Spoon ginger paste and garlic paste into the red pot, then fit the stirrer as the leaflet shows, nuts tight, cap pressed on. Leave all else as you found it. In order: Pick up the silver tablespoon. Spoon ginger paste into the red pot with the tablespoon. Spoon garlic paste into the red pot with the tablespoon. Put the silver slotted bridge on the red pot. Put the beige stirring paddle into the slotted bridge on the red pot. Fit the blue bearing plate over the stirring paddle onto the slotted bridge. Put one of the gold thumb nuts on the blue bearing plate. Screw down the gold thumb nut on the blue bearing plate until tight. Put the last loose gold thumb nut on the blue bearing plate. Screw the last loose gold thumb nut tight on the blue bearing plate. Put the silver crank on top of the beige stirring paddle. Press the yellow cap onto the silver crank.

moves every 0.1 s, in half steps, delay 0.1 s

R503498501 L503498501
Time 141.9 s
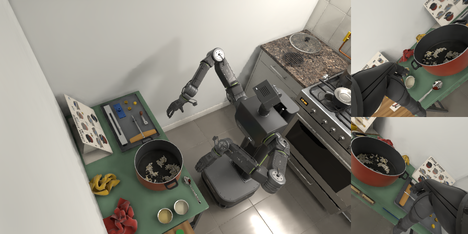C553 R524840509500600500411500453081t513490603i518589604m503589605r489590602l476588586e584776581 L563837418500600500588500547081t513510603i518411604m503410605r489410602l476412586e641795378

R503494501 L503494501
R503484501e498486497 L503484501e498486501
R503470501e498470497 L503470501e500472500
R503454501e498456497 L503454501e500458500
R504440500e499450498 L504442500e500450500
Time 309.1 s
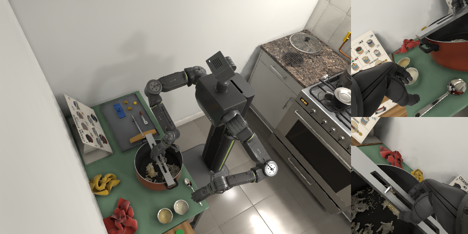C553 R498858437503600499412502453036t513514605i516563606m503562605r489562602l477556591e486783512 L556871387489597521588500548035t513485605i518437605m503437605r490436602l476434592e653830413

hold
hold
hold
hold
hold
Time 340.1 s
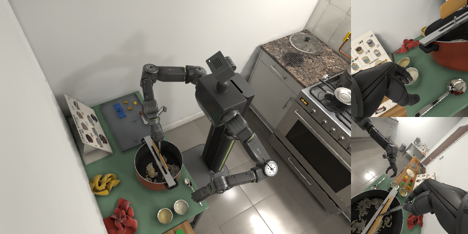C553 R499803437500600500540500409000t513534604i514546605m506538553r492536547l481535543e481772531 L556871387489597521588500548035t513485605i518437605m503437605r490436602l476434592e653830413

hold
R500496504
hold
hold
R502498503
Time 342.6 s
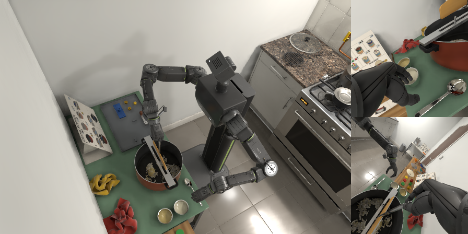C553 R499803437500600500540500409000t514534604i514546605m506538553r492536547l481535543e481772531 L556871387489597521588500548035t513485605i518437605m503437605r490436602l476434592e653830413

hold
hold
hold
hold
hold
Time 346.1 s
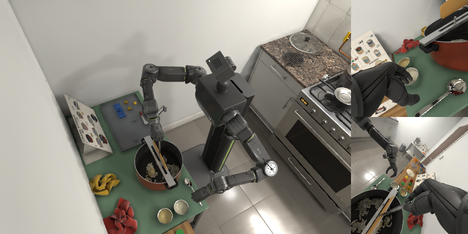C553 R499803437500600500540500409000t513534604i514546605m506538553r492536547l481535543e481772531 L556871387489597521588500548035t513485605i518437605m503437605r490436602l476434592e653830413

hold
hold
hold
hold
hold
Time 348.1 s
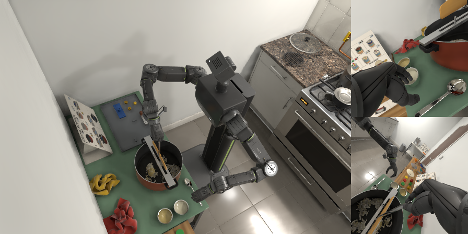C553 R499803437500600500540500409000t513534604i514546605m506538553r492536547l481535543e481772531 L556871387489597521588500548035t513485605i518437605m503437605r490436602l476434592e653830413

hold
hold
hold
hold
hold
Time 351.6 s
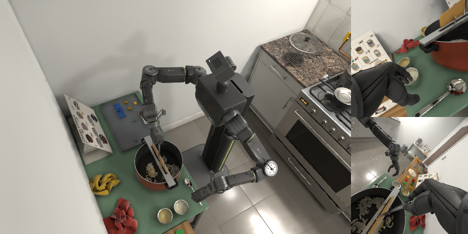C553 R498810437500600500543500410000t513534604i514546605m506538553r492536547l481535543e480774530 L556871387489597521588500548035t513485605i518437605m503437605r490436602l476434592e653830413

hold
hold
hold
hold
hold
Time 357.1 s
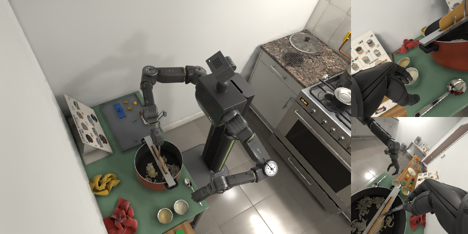C553 R499812436500600500540500409000t513534604i514545605m506538553r492536547l481535543e480775530 L556871387489597521588500548035t513485605i518437605m503437605r490436602l476434592e653830413

R500510504
R500510504
R500510504
R502508503
R502504503
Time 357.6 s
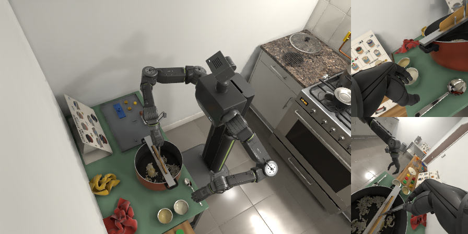C553 R499815436500600500540500408000t513534604i514545605m506538553r492536547l481535543e480777531 L556871387489597521588500548035t513485605i518437605m503437605r490436602l476434592e653830413

R502502503
hold
hold
hold
hold
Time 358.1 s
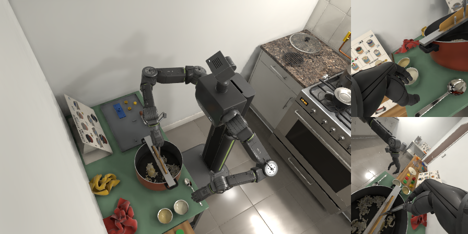C553 R499816436500600500540500408000t513534604i514545605m506538553r492536547l481535543e480777531 L556871387489597521588500548035t513485605i518437605m503437605r490436602l476434592e653830413

hold
hold
R501516502
R501534502
R503548501
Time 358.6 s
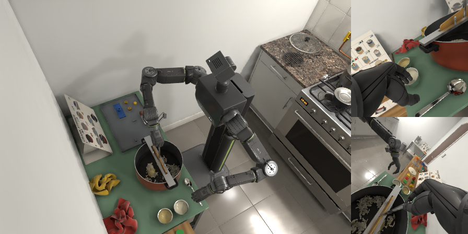C553 R499817436500600500540500408000t513534604i514545605m506538553r492536547l481535543e480778531 L556871387489597521588500548035t513485605i518437605m503437605r490436602l476434592e653830413

R501552502
R503556501e499526498
R501560502e499526498
R502564503e499530498
R501566506e498532501
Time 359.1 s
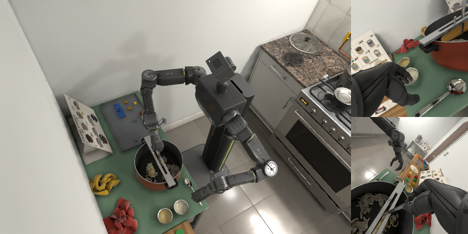C553 R499829436500600500540500408000t513534604i514545605m506538553r492536547l481535543e479783530 L556871387489597521588500548035t513485605i518437605m503437605r490436602l476434592e653831413

R501568506e500534500
R501564506e501534497
R502552503e502528499
R501534502e501520495
R501518502e501508497
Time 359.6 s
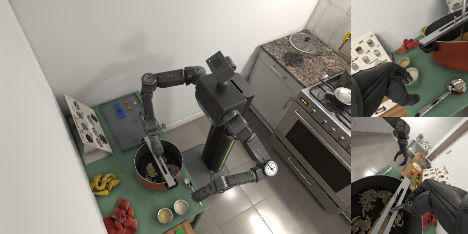C553 R499843436500600500540500409000t513534604i514545605m506538553r492536547l481535543e479790530 L556871387489597521588500548035t513485605i518437605m503437605r490436602l476434592e653830413

hold
hold
hold
hold
hold
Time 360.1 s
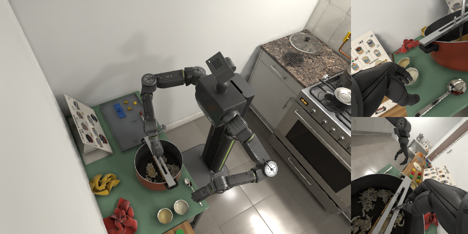C553 R499845436500600500540500409000t513534604i514545605m506538553r492536547l481535543e479791530 L556871387489597521588500548035t513485605i518437605m503437605r490436602l476434592e653831413

hold
hold
R502502503
R502506503
R500510504
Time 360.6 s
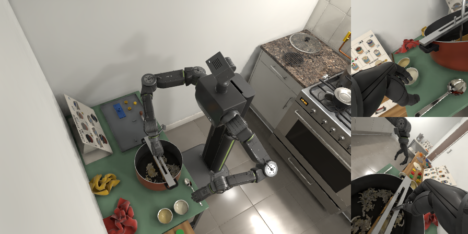C553 R499845436500600500540500408000t513534604i514545605m506538553r492536547l481535543e479791530 L556871387489597521588500548035t513485605i518437605m503437605r490436602l476434592e653831413

R499512503
R500514504
R502516503
R501514506
R501512506
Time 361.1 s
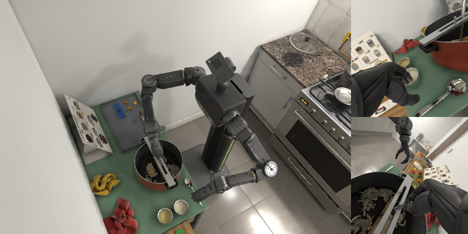C553 R499848436500600500540500408000t513534604i514545605m506538553r492536547l481535543e480793530 L556871387489597521588500548035t513485605i518437605m503437605r490436602l476434592e653831413

R500496504
hold
hold
hold
hold
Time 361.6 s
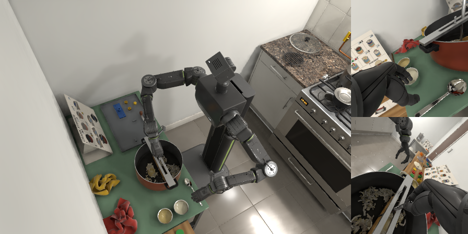C553 R499848436500600500540500408000t513535604i514544604m506538553r492536547l481535543e480793530 L556871387489597521588500548035t513485605i518437605m503437605r490436602l476434592e653831413

R502496503
hold
hold
hold
hold
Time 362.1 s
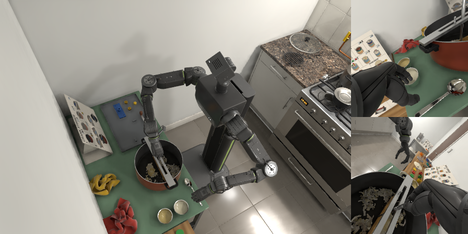C553 R499848436500600500540500408000t513535604i514544604m506538553r492536547l481535543e480793530 L556871387489597521588500548035t513485605i518437605m503437605r490436602l476434592e653831413

hold
hold
hold
hold
hold
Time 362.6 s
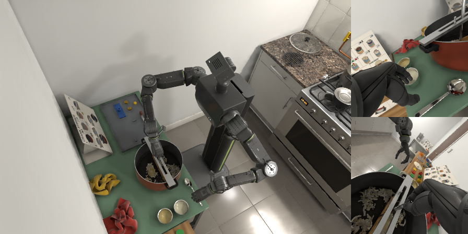C553 R499848436500600500540500408000t513535604i514544604m506538553r492536547l481535543e480793530 L556871387489597521588500548035t513485605i518437605m503437605r490436602l476434592e653831413

hold
hold
Rt500505498i501495498
Rt500501500i500499500
Rt500499500i500501500
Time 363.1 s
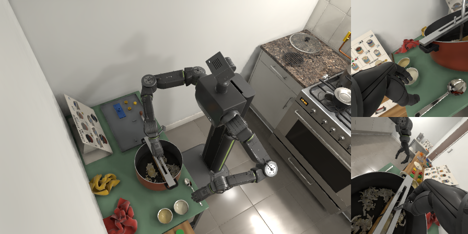C553 R499848436500600500540500408000t513535604i514545604m506538553r492536547l481535543e480793530 L556871387489597521588500548035t513485605i518437605m503437605r490436602l476434592e653831413

Rt500499500i500502500
Rt500498500i500502500
Rt500498500i499503500
Rt500491500i499508500m500499502r500500501l500499502
Rt500485500i499514500m500498504r500497503
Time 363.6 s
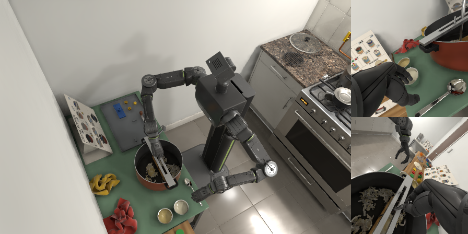C553 R499848436500600500540500408000t513532604i513548604m506538553r492536547l481535543e480793530 L556871387489597521588500548035t513485605i518437605m503437605r490436602l476434592e653831413

Rt500485501i500513501m500499506r500498505l501498504
Ri500509501m500500505r500499503l500499502
Rt500495500m499501505r500500502
Rr500500502l500500501
Rr500500504l501499503
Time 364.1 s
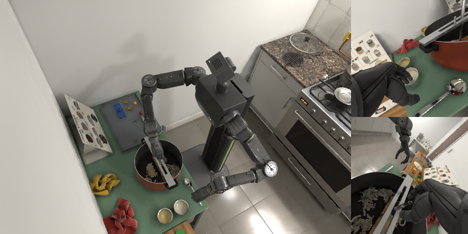C553 R499848436500600500540500408021t513516605i513562605m505537561r492534552l481534546e480793530 L556871387489597521588500548035t513485605i518437605m503437605r490436602l476434592e653831413

Rm500500501
hold
Rl500500501
R500492504
R501470506
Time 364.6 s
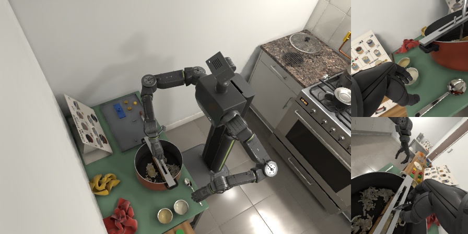C553 R499848436500600500540500408021t513516604i513563605m505537562r492534555l482533550e480793530 L556871387489597521588500548035t513485605i518437605m503437605r490436602l476434592e653831413

R502450511
R497440515500504500500
R491444528499508498500
R477456548500516500500
R465468571500526500500e489470578
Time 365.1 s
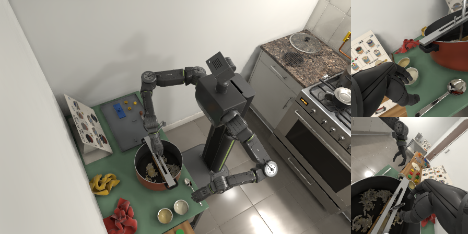C553 R498838439500600500538500407021t513516604i513563605m505537562r492534555l482533550e479789533 L557871387489597521588500548035t513485605i518437605m503437605r490436602l476434592e653831413

R452480592500536500500e491472602
R442486607499542498500e497476615
R438490616501546497500
R436490617502546499500
R435494616502546499500
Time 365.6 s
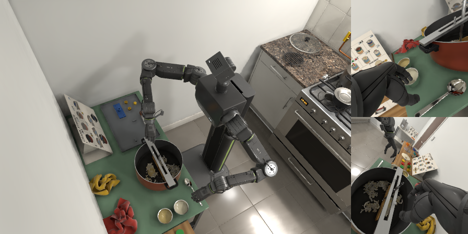C553 R487834459500600499511499401021t513516604i513563605m505537562r492534555l482533550e478783554 L556871387489597521588500548035t513485605i518437605m503437605r490436602l476434592e653831413

R436494613502546499500
R435498609500548500500
R435504611502546499500e537502601
R434512614502544499500e543504595
R432522615502542499500
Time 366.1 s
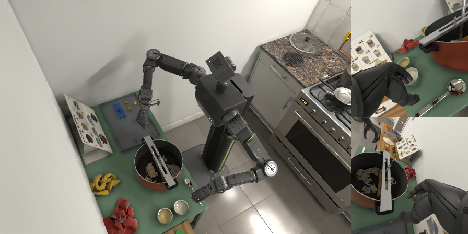C553 R473834483500600499477499403021t513516604i513563605m505537562r492534555l482533550e484784578 L556871387489597521588500548035t513485605i518437605m503437605r490436602l476434592e653831413

R431532613501538502500
R432540610501536502500
R433548612503534501500
R434552614502532499500
R433552612502532499500e543512551
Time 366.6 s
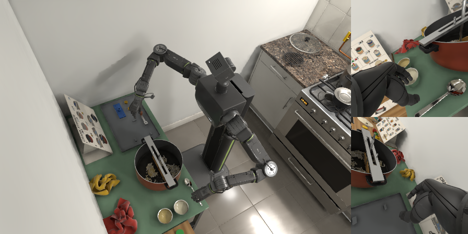C553 R459842507500600499451500413021t513516604i513563605m505537562r492534555l482533550e494787596 L556871387489597521588500548035t513485605i518437605m503437605r490436602l476434592e653832412

R435552611500532500500e541508543
R436552610501534502500
R437552612501534502500
R436552613501534502500
R435550611501532502500
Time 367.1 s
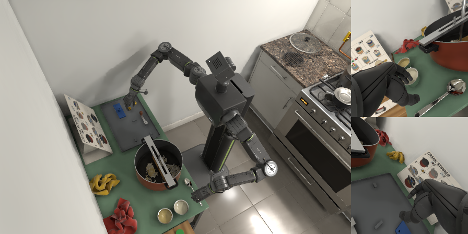C553 R445853530501600499432500427021t513516604i513563605m505537562r492534555l482533550e503790605 L556871387489597521588500548035t513485605i518437605m503437605r490436602l476434592e653831413

R434550607501532502500
R434550602503532501500
R436550601502532499500
R443544593501530502500
R456532572501522502500
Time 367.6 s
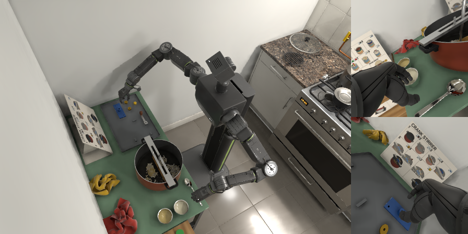C553 R431864553501600499417501445021t513516604i513563605m505537562r492534555l482533550e506792607 L556871387489597521588500548035t513485605i518437605m503437605r490436602l476434592e653831413

R471518546501514502500
hold
hold
hold
hold
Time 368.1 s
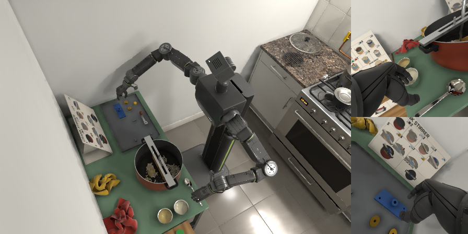C553 R426867561501600500412500452021t513516604i513563605m505537562r492534555l482533550e505793606 L556871387489597521588500548035t513485605i518437605m503437605r490436602l476434592e653831413

hold
hold
R503498498
R502498496
hold
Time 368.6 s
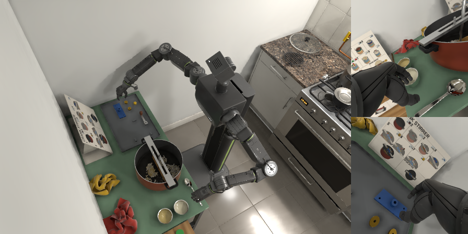C553 R427867561501600500412500452021t513516604i513563605m505537562r492534555l482533550e505793606 L556871387489597521588500548035t513485605i518437605m503437605r490436602l476434592e653831413

hold
hold
hold
hold
hold
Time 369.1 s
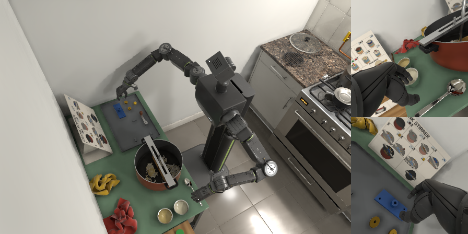C553 R426867560501600500412500452021t513516604i513563605m505537562r492534555l482533550e505793606 L556871387489597521588500548035t513485605i518437605m503437605r490436602l476434592e653831413

hold
Rt500497501i500504501m500500503
Rt500490501i501512501m499501515
Rt500481500i502519500m499518534
Rt500478498i505521498m500540539
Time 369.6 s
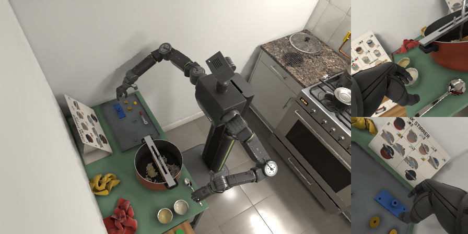C553 R426867560501600500412500452031t513510605i514571607m504536571r492534555l482533550e505793606 L556871387489597521588500548035t513485605i518437605m503437605r490436602l476434592e653831413

Rt500483498i504513498m501550527
Ri505508498m501532510
Ri503503499m501519500
hold
hold
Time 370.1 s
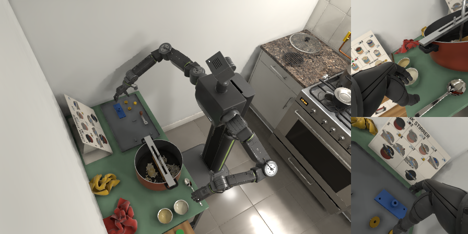C553 R426867560501600500412500452081t513490603i520589604m505586605r492534555l482533550e505793606 L556871387489597521588500548035t513485605i518437605m503437605r490436602l476434592e653831413

Rm500502500
hold
hold
hold
hold
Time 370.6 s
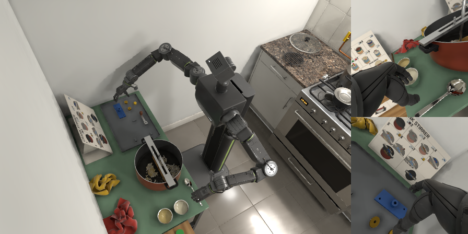C553 R426867560501600500412500452081t513490603i520589604m505590605r492534555l482533550e505793606 L556871387489597521588500548035t513485605i518437605m503437605r490436602l476434592e653831413

hold
hold
hold
hold
hold
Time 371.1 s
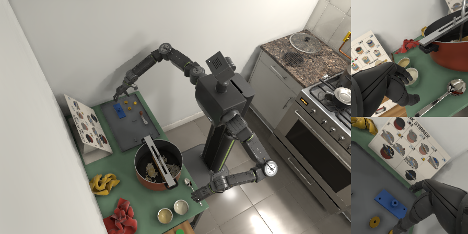C553 R426867560501600500412500452081t513490603i520589604m505590605r492534555l482533550e505793606 L556871387489597521588500548035t513485605i518437605m503437605r490436602l476434592e653831413

hold
hold
hold
hold
hold
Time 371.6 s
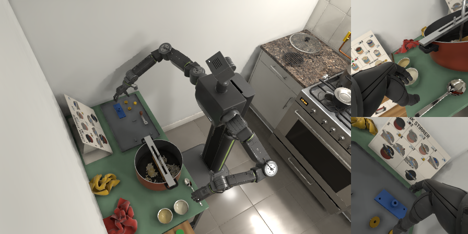C553 R426867560501600500412500452081t513490603i520589604m505590605r492534555l482533550e505793606 L556871387489597521588500548035t513485605i518437605m503437605r490436602l476434592e653831413

hold
hold
hold
hold
hold
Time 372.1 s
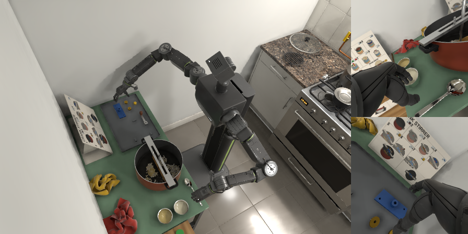C553 R426867560501600500412500452081t513490603i520589604m505590605r492534555l482533550e505793606 L556871387489597521588500548035t513485605i518437605m503437605r490436602l476434592e653831413

hold
hold
hold
hold
R500502500i500498501m500499500
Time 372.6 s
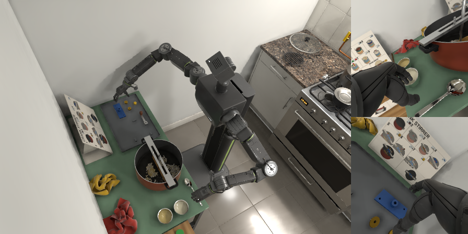C553 R426867560501600500412500452081t513490603i520589604m505590605r492534555l482533550e505793606 L556871387489597521588500548035t513485605i518437605m503437605r490436602l476434592e653831413

R490526494t500505501i500490501m500494500
R478552490t500511501i500485501m500488500e464510465
R468570484t500512501m500488500
R465574483501500502500t500512500i500489500m500488500
R470570485t500511500i500495500m500488500
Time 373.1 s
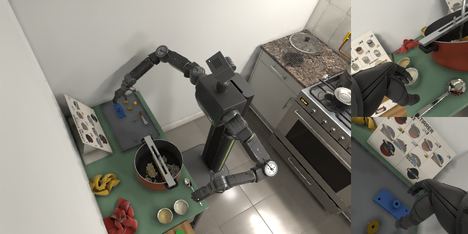C553 R422876558501600499413501452063t513501605i520575605m505578605r492534555l482533550e500794602 L556871387489597521588500548035t513485605i518437605m503437605r490436602l476434592e653831413

R479564487t500505500i500495500m500495500
R490558490t500505500i500497500m500495500
R496554493t500504500m500499500
R501552497t500501500m500498500
R500546500t500502500i500498500m500498500
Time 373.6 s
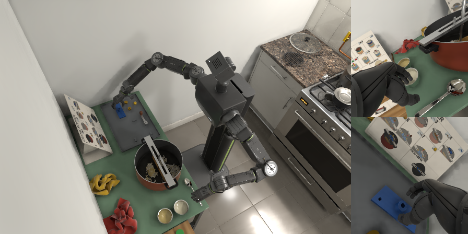C553 R419889556500600500412500452045t513510605i520568605m505569605r492534555l482533550e493801593 L556871387489597521588500548035t513485605i518437605m503437605r490436602l476434592e653831413

R501530502t500506499i500496499m500496499r500500499l500500499
Rt500501500i500500499m500499500r499500500l500500501
Ri500501500
Rr500500501l500500501
Rm500501500
